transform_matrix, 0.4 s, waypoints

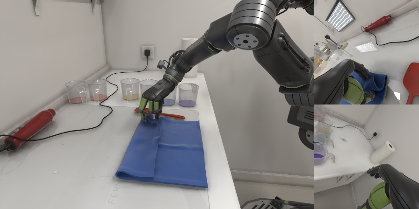R 356 62 1135, 0 0 -100, 100 0 0, 96, tips 15 -12 123, 21 106 124, 4 106 125, -13 107 122, -28 104 102. L 387 545 940, -1 12 -99, -4 -99 -12, 34, tips 15 -22 125, 24 -69 126, 6 -71 126, -10 -40 64, -22 -39 56. Camera -162 945 1281, 72 -56 -40, -61 -79 0
right matrix: -0.001 1.000 0.000 0.356 1.000 0.001 -0.002 0.062 -0.002 0.000 -1.000 1.135; gripper: 0.096; thumb: 0.015 -0.012 0.123; index: 0.021 0.106 0.124; middle: 0.004 0.106 0.125; ring: -0.013 0.107 0.122; little: -0.028 0.104 0.102
left matrix: 0.999 -0.039 -0.006 0.387 -0.038 -0.992 0.124 0.545 -0.011 -0.123 -0.992 0.940; gripper: 0.034; thumb: 0.015 -0.022 0.125; index: 0.024 -0.069 0.126; middle: 0.006 -0.071 0.126; ring: -0.010 -0.040 0.064; little: -0.022 -0.039 0.056

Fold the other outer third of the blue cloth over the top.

right matrix: 0.000 1.000 0.000 0.356 1.000 0.000 -0.001 0.062 -0.001 0.000 -1.000 1.135
left matrix: 0.999 -0.038 -0.006 0.387 -0.038 -0.996 0.075 0.542 -0.009 -0.074 -0.997 0.943; gripper: 0.040; thumb: 0.015 -0.019 0.125; index: 0.024 -0.074 0.126; middle: 0.006 -0.074 0.126; ring: -0.010 -0.040 0.065; little: -0.022 -0.039 0.058
